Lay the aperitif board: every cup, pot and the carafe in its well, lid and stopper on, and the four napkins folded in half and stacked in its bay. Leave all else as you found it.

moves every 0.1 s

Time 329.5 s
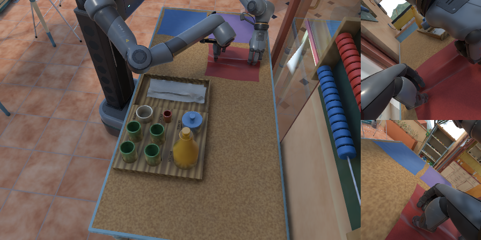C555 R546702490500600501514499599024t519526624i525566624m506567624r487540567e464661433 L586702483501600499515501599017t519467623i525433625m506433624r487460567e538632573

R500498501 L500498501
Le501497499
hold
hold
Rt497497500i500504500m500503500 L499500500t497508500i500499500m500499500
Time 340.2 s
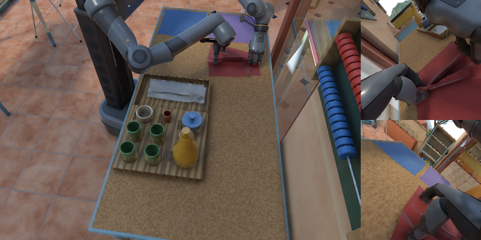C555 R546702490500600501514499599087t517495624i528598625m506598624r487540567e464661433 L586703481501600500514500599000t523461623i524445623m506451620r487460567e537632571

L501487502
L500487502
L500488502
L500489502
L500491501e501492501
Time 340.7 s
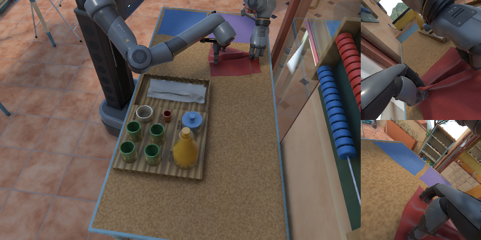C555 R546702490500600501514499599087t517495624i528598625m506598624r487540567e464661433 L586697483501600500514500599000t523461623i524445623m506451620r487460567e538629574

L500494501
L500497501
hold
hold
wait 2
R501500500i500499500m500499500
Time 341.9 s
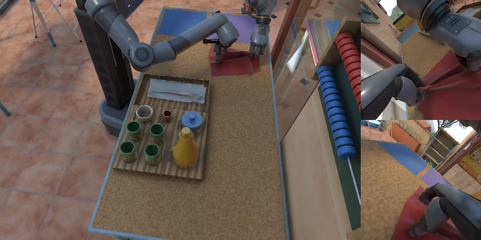C555 R548702490500600501507499600063t517510625i527589626m506589625r487540565e466660435 L586694483501600500514500599000t523461623i524445623m506451620r487460567e538627574

R503500499t500492498i500504499m500504500
R502500500500499500500
R501503500m500503500
R500506500i500501500
R499506500
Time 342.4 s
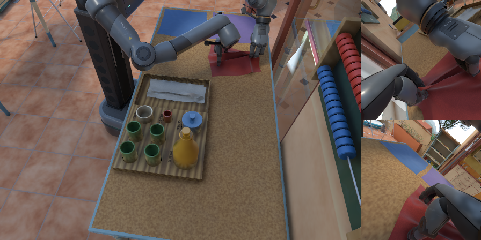C555 R548704489500600501506499600080t517498623i528595624m506595625r487540567e467660436 L586694483501600500514500599000t523461623i524445623m506451620r487460567e538627574

R500505500
R500504500
hold
R499502499
R500503499
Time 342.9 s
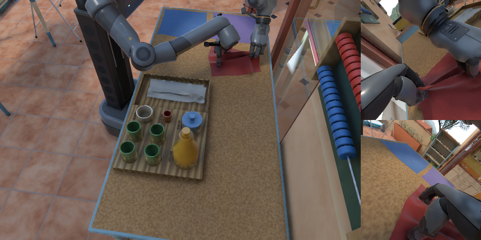C555 R548705489500600502506498600081t517498623i528596625m506595624r487540567e467660436 L586694483501600500514500599000t523461623i524445623m506451620r487460567e538627574

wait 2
Rt502510500i499490500m500490500
hold
Ri499492500
hold
R499503500
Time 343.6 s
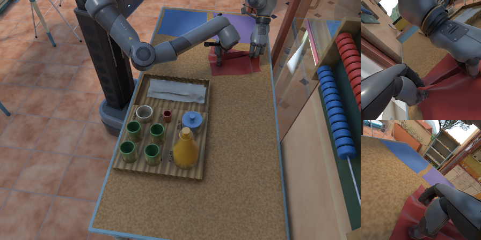C555 R549705489500600502505498600066t518505623i527585625m506589624r487540567e467660436 L586694483501600500514500599000t523461623i524445623m506451620r487460567e538627574

hold
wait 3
Rt502512500i499491500m500488500
hold
Rt501511501m500489500
hold
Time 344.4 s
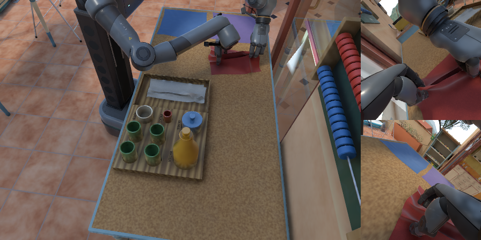C555 R548705489500600501506499600049t519511624i526577625m506577624r487540567e467660436 L586694483501600500514500599000t523461623i524445623m506451620r487460567e538627574

hold
hold
hold
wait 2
Rt502513500i499492500m500492500
hold
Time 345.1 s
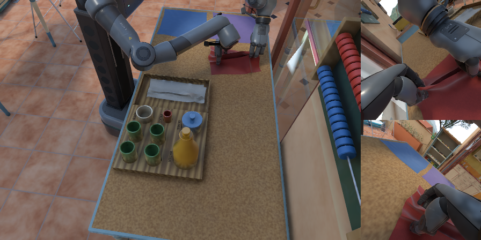C555 R548705489500600500506500600042t519513625i526573625m506572625r487540567e467660436 L586694483501600500514500599000t523461623i524445623m506451620r487460567e538627574

hold
hold
Ri500499500
hold
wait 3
R499504502 L501498500
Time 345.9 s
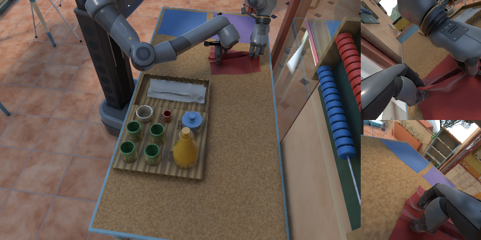C555 R548705489500600500506500600037t519515625i525568625m506568624r487540567e467660436 L586694483501600500514500599000t523461623i524445623m506451620r487460567e538627574

R499503501 L501496500
R499501501 L501493500
R499500501 L500491500
R500499500 L500490501
R500497499 L500491501
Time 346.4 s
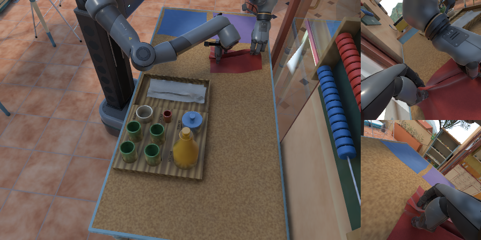C555 R548705489500600501505499600028t520524624i525568625m506568624r487540567e467660436 L586690483501600500514500599000t523461623i524445623m506451620r487460567e538625575

R500497498 L500493500
R500498498 L500495499
hold
R500499500 L500499500
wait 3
R500498500t496498499i500503500m500503500 L500499500
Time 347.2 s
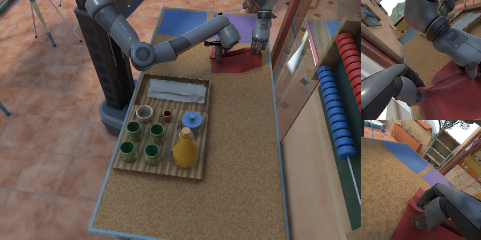C555 R548704488500600501506499600027t520525624i525568625m506568624r487540567e467660435 L587688483501600500514500599000t523461623i524445623m506451620r487460567e538624575

R500496500t496492499i501508500m500508500
R500494500t497487500i501513500m500513500 L501497500
R501492500t499486500i501513500m500514500 L502496500
R502490500m500509500 L503495499
R501490500 L503495499
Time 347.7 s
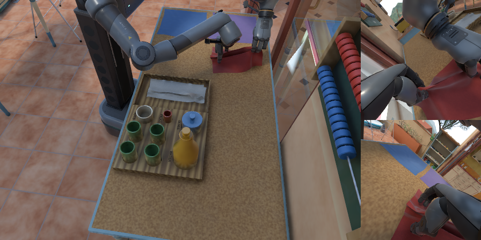C555 R549700488500600501506499600057t516510624i527583625m506584624r487540567e468659435 L587687483501600500514500599000t523461623i524445623m506451620r487460567e538624574

R501491500 L502495499
R501491500 L501495500
R501493500 L501496500
R501495500
L501499500
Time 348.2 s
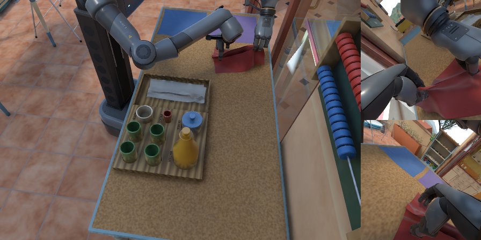C555 R549696488500600501506499600059t516509624i527584625m506585624r487540567e469657435 L588684482501600500514500599000t523461623i524445623m506451620r487460567e538623574

hold
hold
hold
hold
hold
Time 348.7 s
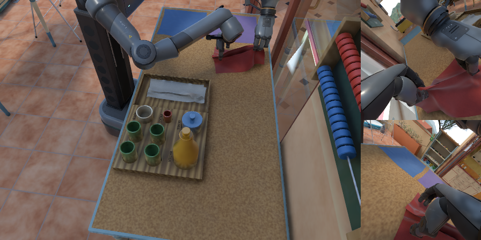C555 R549696488500600501506499600059t516509624i527584625m506585624r487540567e469657435 L588684483501600500514500599000t523461623i524445623m506451620r487460567e538623574

hold
hold
R501501500500499500500t500502500i500499500m500499500 L499501500
R502503501t501505500m500498500 L499503500
R505506502499498500500t501516499i499493500m500493499r500500498 L499504501
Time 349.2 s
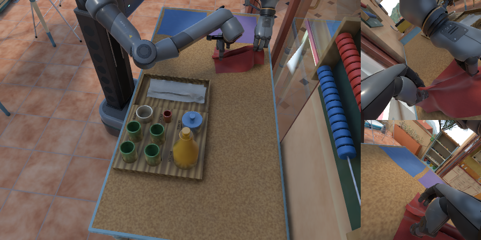C555 R550696488500600501505499600058t517509624i527584625m506584624r487540567e469657435 L588685482501600500514500599000t523461623i524445623m506451620r487460567e538623574

R506509502499497500500t500504500i500498500m500498500r500500499 L499505501
R506510502t500497500r500500501 L499507501
R506508502500498500500r500500501 L498508500
R505505502t500496500 L498508500
R503504501500499499500 L498508500
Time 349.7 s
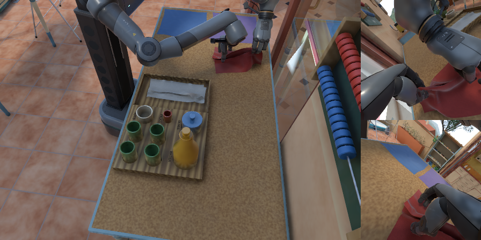C555 R553701489499600501501499600053t517513624i527582625m506582624r487540567e473657439 L588689483501600500514500599000t523461623i524445623m506451620r487460567e538625574

R501506500 L498507500
R500508500 L499506500
R499507500 L499504500
R500506500 L499503500
R500505500
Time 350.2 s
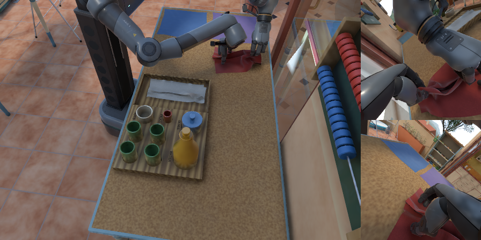C555 R553704489500600501500499600053t517512624i527582625m506582624r487540567e472658440 L587692483501600500514500599000t523461623i524445623m506451620r487460567e538627574

R500504500
hold
R500503500
hold
hold
Rt501508500i499492500m500492500
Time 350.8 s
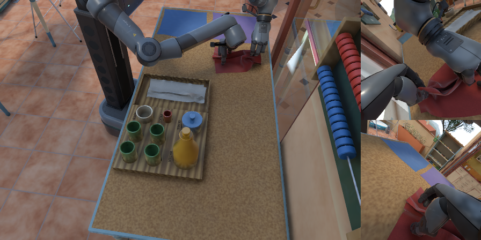C555 R553705489500600501500499600053t517512624i527581625m506582624r487540567e473658440 L587692483501600500514500599000t523461623i524445623m506451620r487460567e538627574

hold
hold
hold
hold
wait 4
Rt502513500i499490500m500490500
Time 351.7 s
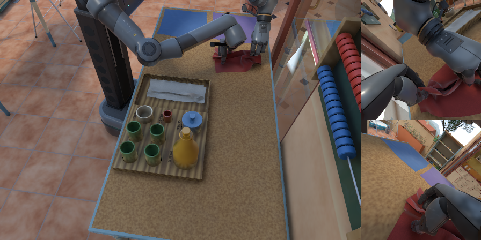C555 R554705489500600501500499600043t517516624i526577625m506574624r487540567e473658440 L587692483501600500514500599000t523461623i524445623m506451620r487460567e538627574

hold
Ri499489500m500493500
Ri499491499
R499504500
hold
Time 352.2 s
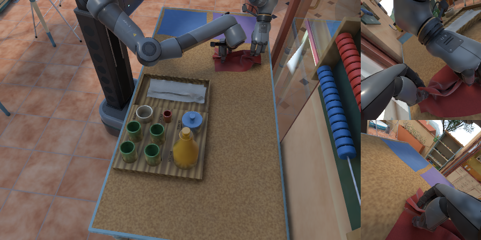C555 R554705489501600501500499600023t519526624i525566625m506564624r487540567e473658440 L587692483501600500514500599000t523461623i524445623m506451620r487460567e538627574

hold
Rt501506499
Rt501508499
Rt502510498
Rt502511498
Rt502511498
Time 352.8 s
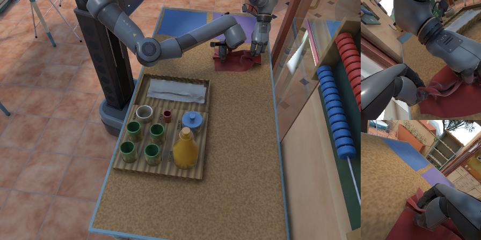C555 R554705489501600500500500600016t519532623i525564625m506564624r487540567e472658440 L587692483501600500514500599000t523461623i524445623m506451620r487460567e538627574

Rt501502500
Rt499494501i500502501
Rt499493501i500503501
Rt499493501i500503501
Ri500502500
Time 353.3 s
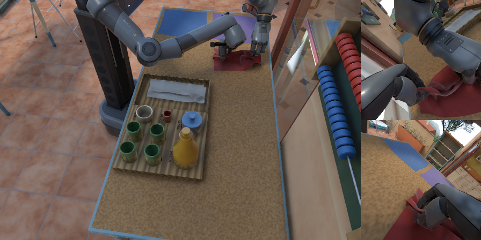C555 R553705489501600501500499600014t520533623i525562624m506564624r487540567e472658440 L587692483501600500514500599000t523461623i524445623m506451620r487460567e538627574

Rt499491501i500505500m500504500
Rt498483501i501510500m500510500
Ri501511501m500510501
Rt497478500i501510500m500509500
Rt497481499i501506500
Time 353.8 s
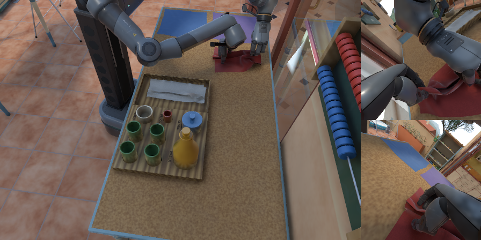C555 R553705490501600501500499600036t518520623i526572624m506573624r487540567e472658440 L587692483501600500514500599000t523461623i524445623m506451620r487460567e538627574

Rt499493500
Rt500501501
Rt501505501i500503501
hold
hold
hold
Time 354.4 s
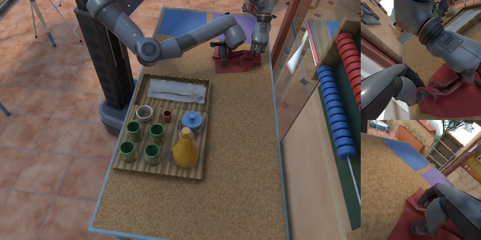C555 R553705489501600501500499600047t517513624i526576625m506576624r487540567e472658440 L587692483501600500514500599000t523461623i524445623m506451620r487460567e538627574

Rt498489500i501512500m500512501
Ri501514500m500514501
Rm500512500
Ri501507500
hold
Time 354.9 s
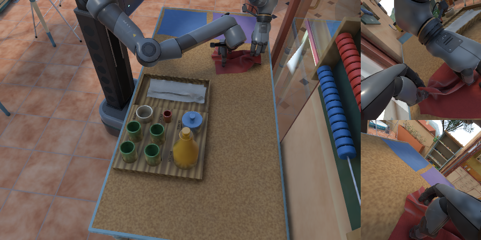C555 R553705489501600501500499600068t515502624i527587625m506588624r487540567e472658440 L587692482501600500514500599000t523461623i524445623m506451620r487460567e538627574

Ri500504500
hold
hold
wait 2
Rt499490499m500512500
hold
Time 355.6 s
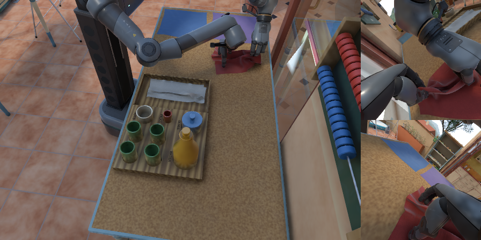C555 R553705489501600501500499600077t514497623i527588625m506593624r487540567e472658440 L587692483501600500514500599000t523461623i524445623m506451620r487460567e538627574

Rm500511500
Ri500504501
hold
Ri500505500
Ri501508499
hold
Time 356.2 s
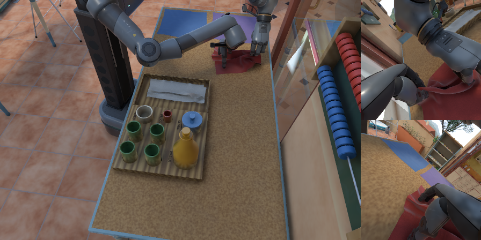C555 R553705489500600502500498600086t514492623i527588626m506602624r487540567e472658440 L587692483501600500514500599000t523461623i524445623m506451620r487460567e538627574

hold
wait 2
Rt500498500i501508499m500507500
Rt499492498i501512498m500510499
Rm500509499
Ri501509498m500507499
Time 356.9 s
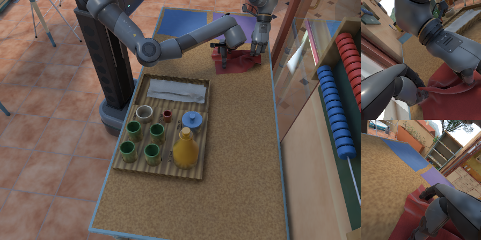C555 R553705489500600502500498600096t513486621i528600624m506608624r487540567e472658440 L587692483501600500514500599000t523461623i524445623m506451620r487460567e538627574

Ri501505499
Ri500504499m500504500
Ri500503499
Ri500503499
hold
hold
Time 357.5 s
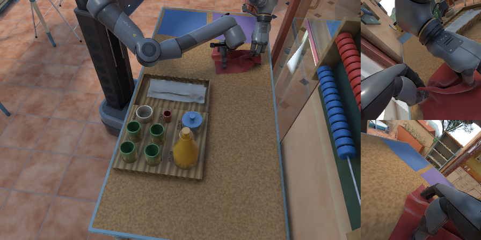C555 R553705489501600502500498600096t513484620i529607622m506611624r487540567e472658440 L587692483501600500514500599000t523461623i524445623m506451620r487460567e538627574

R500496501i500501500 L500499501e500496501
R500491501i500501500 L501497501e500496501
R500487500i500502500e503492496 L501495501e500496500
R500487500i500503499 L500495500
R500487500 L500493500
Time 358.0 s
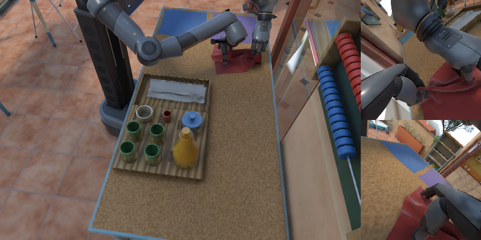C555 R554701489500600501500499600096t513484620i529610622m506613624r487540567e473656439 L587690483501600500514500599000t523461623i524445623m506451620r487460567e538625574

R499488500 L500492501
R500490500 L501490501
R500493500 L501490501
R500495500 L501490500
R500497500 L500491500
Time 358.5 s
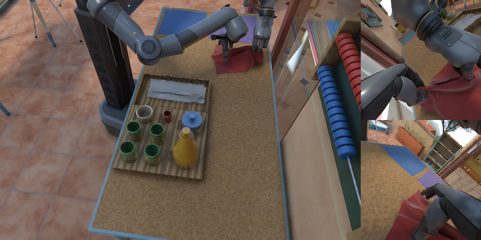C555 R553696489500600501500499600096t513484620i530611621m506613624r487540567e473655438 L588685483501600500514500599000t523461623i524445623m506451620r487460567e538623575

R500498500 L500492501
L501493501
R500500500 L501495501
L500497500
hold
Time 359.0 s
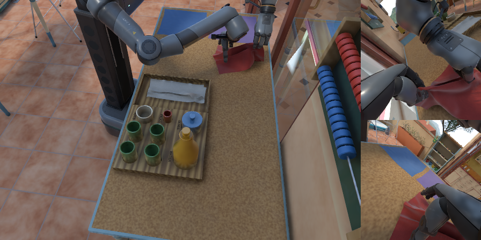C555 R553696489500600501500499600096t513484620i530611621m506613624r487540567e473654438 L588682484501600500514500599000t523461623i524445623m506451620r487460567e539621576

hold
hold
hold
hold
hold
hold
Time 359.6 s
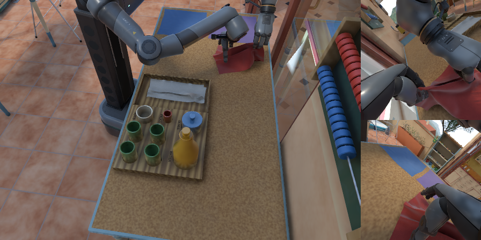C555 R553696489500600501500499600096t513484620i530611621m506613624r487540567e473654438 L588682484501600500514500599000t523461623i524445623m506451620r487460567e539621576

R504499502t504505502i499492503m500491501
R509498505t504511503i499487503m500485500
R511498506t503515503i499485503m500484501
R510499506t501514502i499487501m500488500
R506501503i499488500m500488500
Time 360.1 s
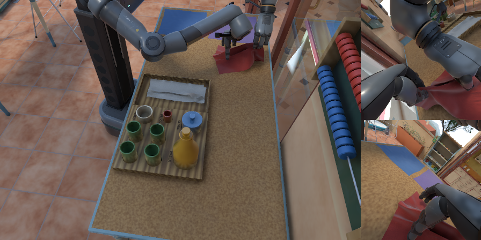C555 R558695491500600501500499600080t517498624i528594625m506596625r487540567e477653441 L588682484501600500514500599000t523461623i524445623m506451620r487460567e539621576

R502503501i499489500m500488500
R500506500i499489500m500488500
R500508500t500502498i500495500m500490500
R500508500t500507499i500496500m500495500
R500508500t500509500i500496500m500497500
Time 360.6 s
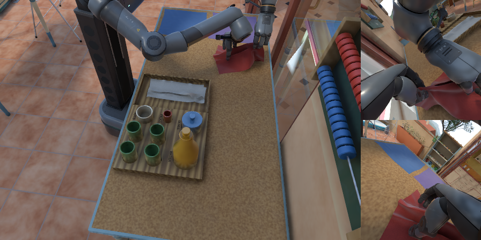C555 R558698492500600501500499600057t517506624i527581625m506579625r487540567e477654443 L588682484501600500514500599000t523461623i524445623m506451620r487460567e539621576

R499507500t500501500i500499500m500499500
R499505500t500503500i500496500m500495500r500500499
Rt500501500i500499500m500499500r500499500
Rt500504500r500500501
Rt500505500r500500501
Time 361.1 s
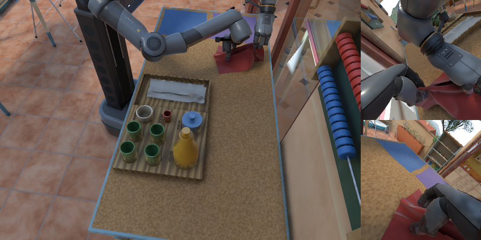C555 R558701492500600501500499600049t517512624i526577625m506577625r487540567e477655443 L588682484501600500514500599000t523461623i524445623m506451620r487460567e539621576

Rt500505499i500496499m500496499r500500499
R500500500t500502500i500500499m500501500r500500499
Rt501507500i500495500m500496500
Rt501509501i500497501m500497501
Rt501510500r500500501
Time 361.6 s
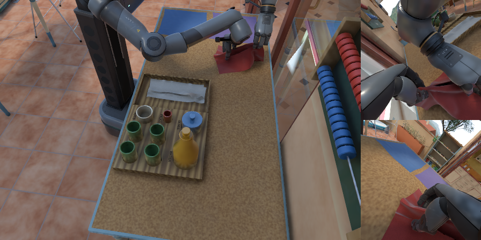C555 R558701492500600501500499600036t518521624i526573625m506573625r487540566e477655443 L588682484501600500514500599000t523461623i524445623m506451620r487460567e539621576

Rt501507500i500496501m500496501
Ri500495500m500495500
Ri500495500m500495500
Ri500496499m500496499
hold
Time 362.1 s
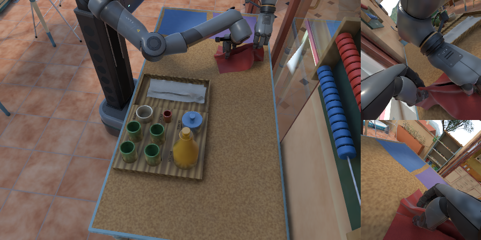C555 R558701492500600501500499600023t519527624i525567625m506567625r487540567e477655443 L588682484501600500514500599000t523461623i524445623m506451620r487460567e539621576

hold
hold
R500501500503500500500
R500503499506500500500
R500504499507500500500
R500503499507500500500
